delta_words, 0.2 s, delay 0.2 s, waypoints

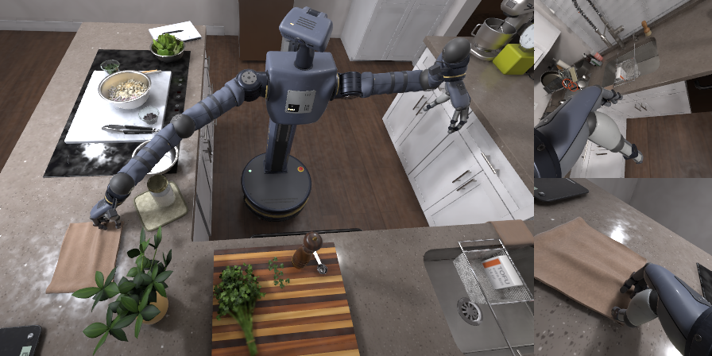R -514 946 351, 4 97 -24, -98 0 -17, 17, tips 15 24 125, 15 69 125, 6 43 74, -10 41 66, -21 39 60. L 664 620 666, 0 100 0, -50 0 87, 96, tips 15 12 123, 21 -106 124, 4 -106 125, -13 -107 122, -28 -104 102. Camera 965, 6 85 53, 100 -7 0

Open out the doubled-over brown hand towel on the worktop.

R right 0 tipnear 1 cw 1 close 4t500504500i500497500m500500499r500500499l500500500 L up 1 near 1
